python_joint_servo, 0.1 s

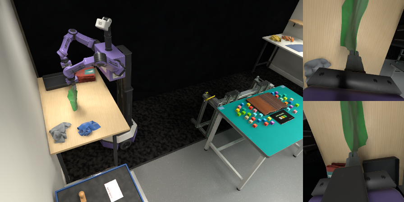R joints 117 57 66 121 -41 -87 1, 410 -155 1056, -9 22 -97, 99 -12 -12, 2. L joints 140 21 36 108 131 64 -72, 440 91 1051, -14 -16 -98, -99 12 12, 2. Torso joints 811. Base. Camera 761 1651 2219, -47 -60 -65, -83 56 8
right.servo_j([2.043, 0.992, 1.147, 2.108, -0.723, -1.525, 0.014])
right.gripper.move(0.002)
left.servo_j([2.442, 0.360, 0.635, 1.882, 2.288, 1.116, -1.253])
left.gripper.move(0.002)
torso.move(0.811)
base.move(0.000, 0.000, 0.000)

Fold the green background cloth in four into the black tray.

right.servo_j([2.014, 1.010, 1.113, 2.168, -0.747, -1.488, 0.031])
right.gripper.move(0.000)
left.servo_j([2.421, 0.362, 0.615, 1.952, 2.295, 1.068, -1.215])
left.gripper.move(0.001)
